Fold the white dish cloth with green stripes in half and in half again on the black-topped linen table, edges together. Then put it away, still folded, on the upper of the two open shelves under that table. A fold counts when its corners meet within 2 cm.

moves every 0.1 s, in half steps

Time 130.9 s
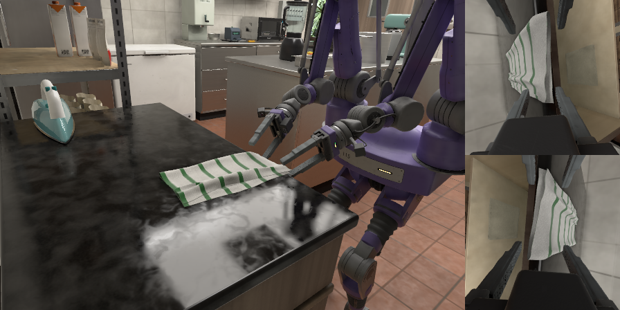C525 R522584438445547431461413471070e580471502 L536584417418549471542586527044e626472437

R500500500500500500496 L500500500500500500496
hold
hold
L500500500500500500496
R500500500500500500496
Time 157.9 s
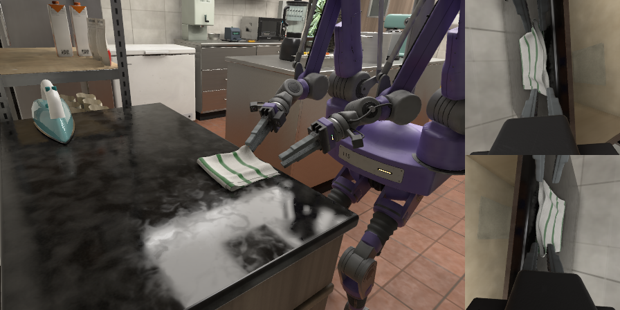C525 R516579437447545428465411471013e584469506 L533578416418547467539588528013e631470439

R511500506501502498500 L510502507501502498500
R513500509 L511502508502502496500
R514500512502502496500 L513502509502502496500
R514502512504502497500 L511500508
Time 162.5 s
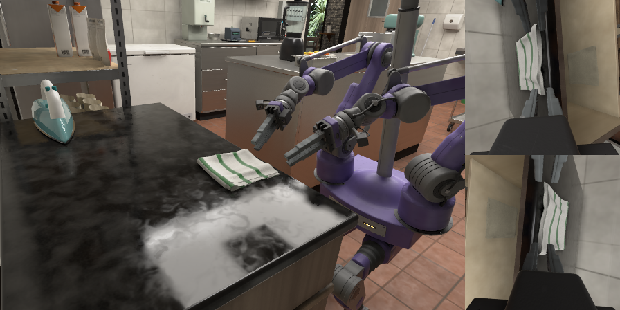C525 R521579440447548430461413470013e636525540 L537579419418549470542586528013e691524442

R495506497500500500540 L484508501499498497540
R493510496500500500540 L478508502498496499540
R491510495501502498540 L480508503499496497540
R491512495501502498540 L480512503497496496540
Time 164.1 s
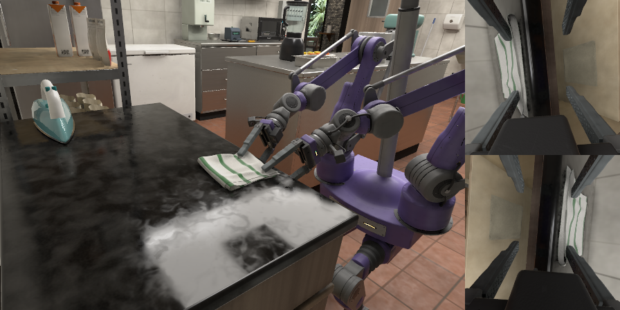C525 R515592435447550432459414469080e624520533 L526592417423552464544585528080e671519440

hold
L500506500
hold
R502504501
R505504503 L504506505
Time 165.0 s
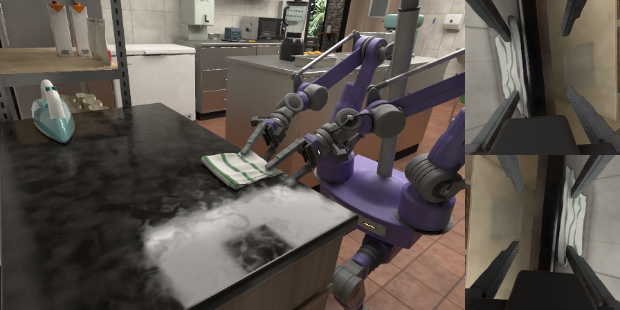C525 R517592437447550432459414469080e627521535 L529592419422552464544585528080e674519439

R515504510 L515504510
R515504510 L515504510
R513502509 L515504510
R511502508 L513504509
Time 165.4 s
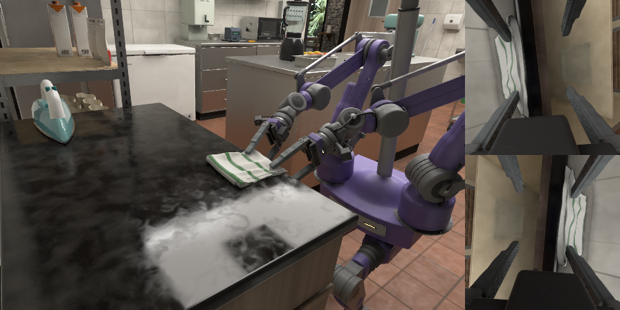C525 R520592439447550432459414469080e630522537 L532592421423552464544585528080e677520438

R508502506 L509502509
L504502505
R502502501
L502502501
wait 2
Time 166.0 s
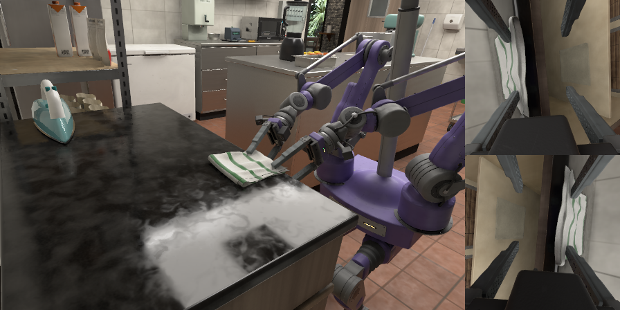C525 R521592440447550432459414469080e632523538 L533592422423553464545585529080e679521438

R500492500 L498490499
R496480498 L495478497
R492474494 L489474494
R489476492 L486476493
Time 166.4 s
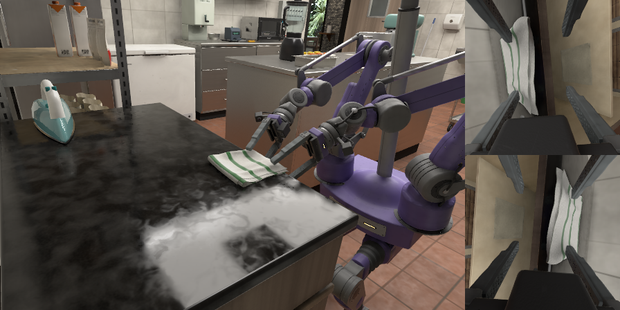C525 R520589439447550432459414469080e632523538 L532589421423553464545584529080e679521438

R492486494 L489486494
hold
L500498500
hold
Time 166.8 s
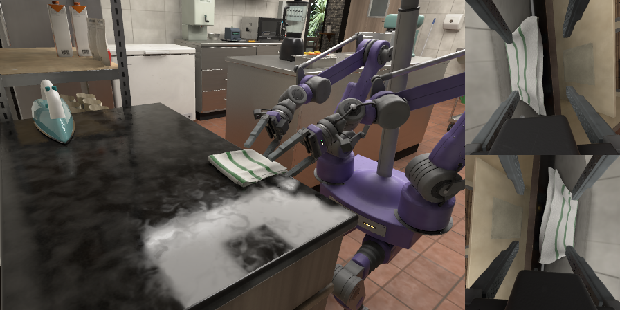C525 R519587438447551432459415469080e631523538 L530587420423553464545584529080e679521438

R500500500500500500496 L499500502500500500496
R500498500499500502500 L498500504
R500496500 L497498505499500502500
R502494501498500504496 L496496507498500504496
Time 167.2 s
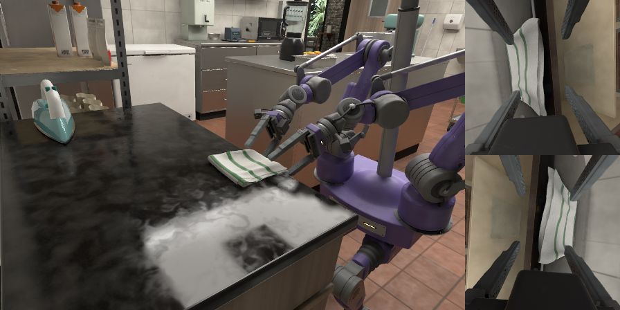C525 R519586438447550432459414469076e632523538 L530586421423553464545585529076e678521438

R502492501 L496494507498500504500
R502492501499500502496 L495492504498500504496
R500490500499500502500 L497490501
R500488500499500502496 L497488501499500502496
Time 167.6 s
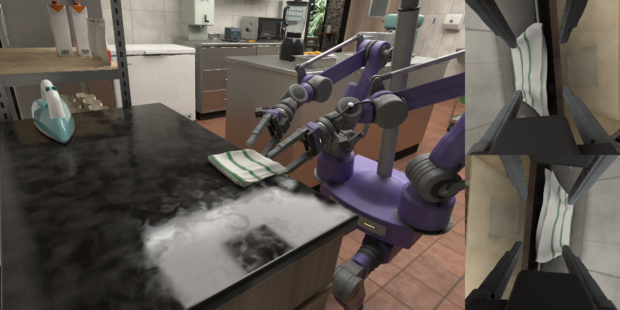C525 R520584438446548431461413470068e633523539 L529585422422550464543586528068e678521437

R500488500 L499488502
R499488502498500499496 L500488500500500500496
R500488500 L498488499
R500490500500500500496 L498490499500500500496
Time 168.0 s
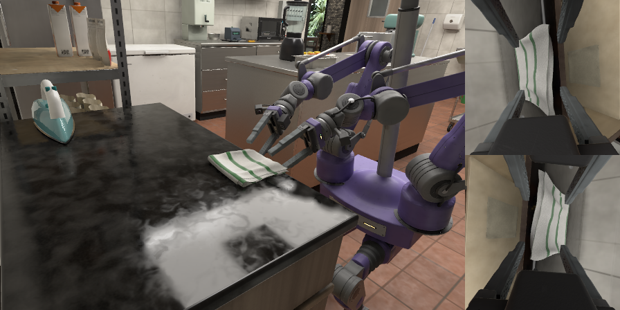C525 R520582439446548431461413471060e634524539 L529582422422550464542586528060e679521437

R498492499 L498492499
R498496499500500500496 L498494499500500500496
hold
R500500500500500500496 L500500500500500500496
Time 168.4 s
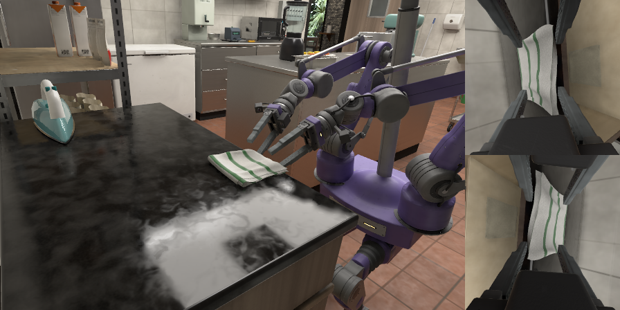C525 R519581438446548431461413471052e634524539 L529581422422550464542586528052e679521437

hold
R500500500500500500496 L500500500500500500496
hold
R500500500500500500496 L500500500500500500496
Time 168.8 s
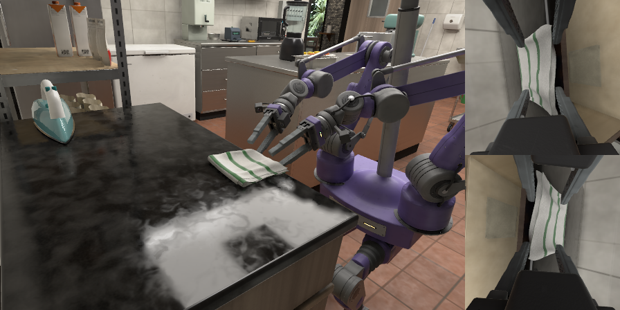C525 R519581438446548431461413471044e634524539 L529581422422550464542586528044e679521437

hold
R500500500500500500496 L500500500500500500496
hold
R502506501 L502504501
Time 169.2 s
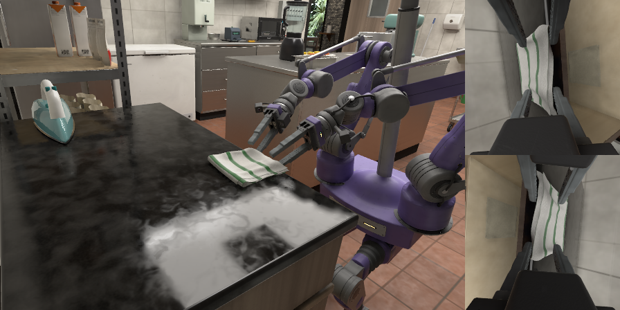C525 R520581438446548431461413471036e634524539 L529581422422550464543586528036e679521437

R503514504 L504508502
R502516501 L504512502
R500516500 L502514501
R498516499 L498514499
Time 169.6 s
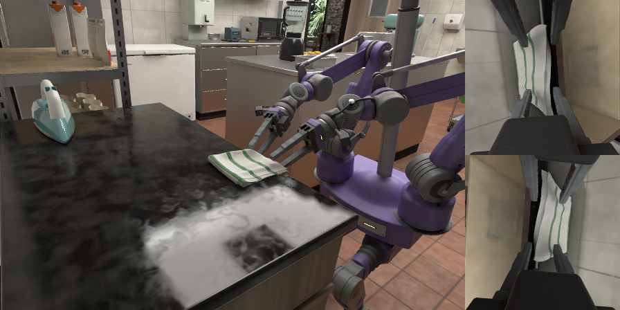C525 R520584439446548431461413471036e633524539 L529583422422550464542586528036e679521437

R496514498 L495512497
R496508498 L496508498
hold
hold
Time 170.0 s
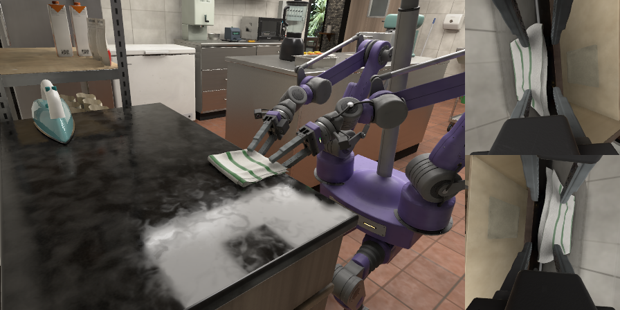C525 R519586438446548431461413471036e632523538 L529585422422550464542586528036e678521437

hold
R498498499 L498496499
R496494498 L496492498
R496488498 L496488498
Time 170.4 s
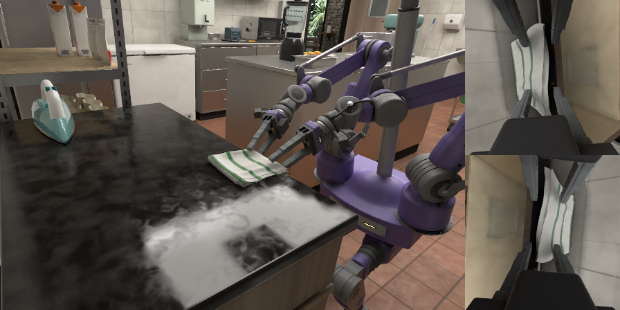C525 R519585438446548431461413470036e632523538 L529584422422551464543586528037e678521437

R498486499 L496486498
R500484500 L496486498
R501484498 L495486497
R501486498 L495486497
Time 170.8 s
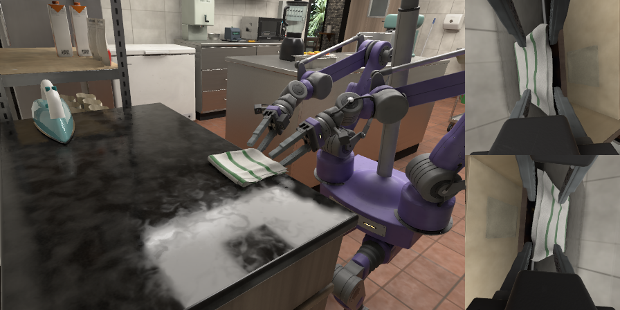C525 R519581438446548431461413470036e633523539 L529582422422551464543586529037e679521437

R500488500 L495486497
hold
hold
hold
R500500500 L498498499
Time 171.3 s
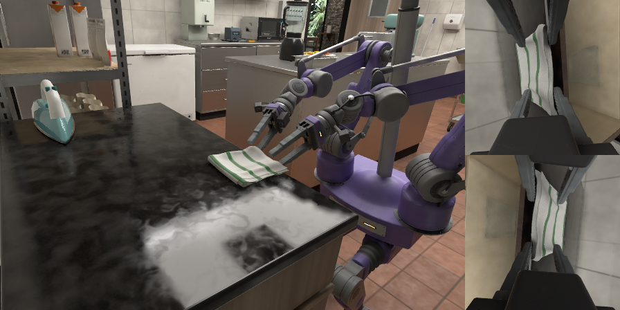C525 R519580438446548431461413471036e634524539 L529581422422551464543585529037e679521437

R502498501 L500498500
R502498501499500502500 L500496500495500506500
R502498501497500505500 L502494501492500511500
R502498501497500505500 L502492501490500515500
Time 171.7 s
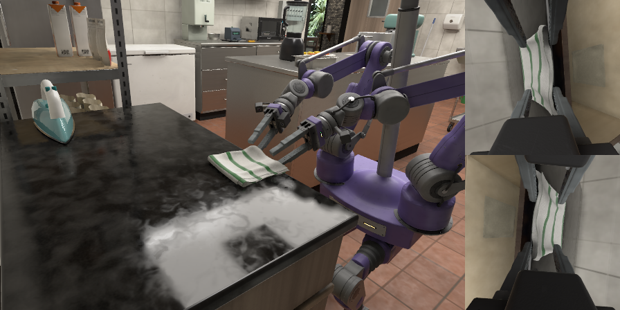C525 R519580439445546430463412472036e634524540 L529580422419545462538589525036e680521436

R504498502495500504500 L503494499487500516500
R504498502495500506500 L504494502486500518500
R502496501496500507500 L503494504487500520500
R502496501496500507500 L504494502485500519500
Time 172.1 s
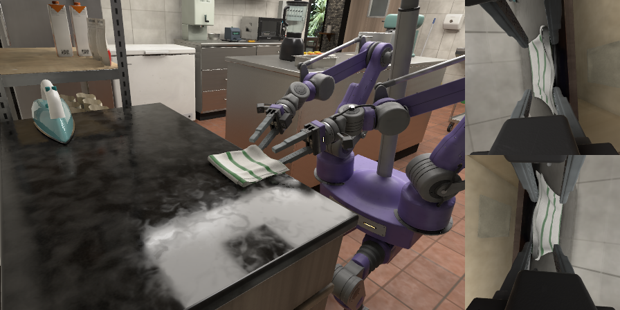C525 R520579439443541429467409474036e636525541 L529578423414530458525595516036e680521435

R502496501495500506500 L504494500485500519500
R502494501495500506500 L504494502486500518500
R500494500495500506500 L504494502486500518500
R499496502495500504500 L502494501490500515500
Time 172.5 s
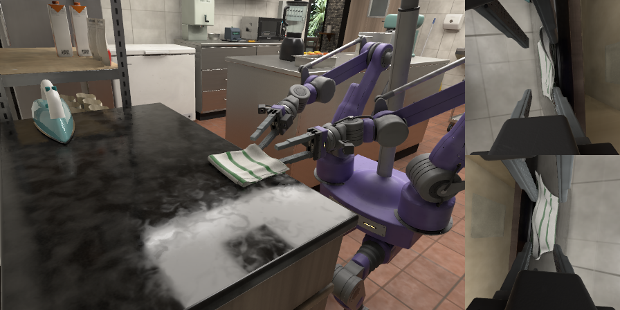C525 R520578439441535427471407478036e637525541 L530577423411513456512599506036e677521435

R499496502497500505500 L500494500492500511500
L500496500495500506500
L500500500498500504500
hold
